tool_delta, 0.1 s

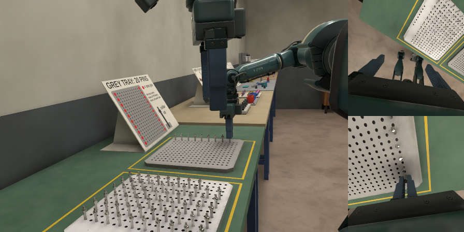R 186 277 976, 0 100 0, 35 0 94, 7. L 53 50 393, 0 100 0, 3 0 100, 110. Base. Camera 319, -1 19 98, 100 7 0

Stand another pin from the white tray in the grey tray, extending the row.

R500500502500500500493
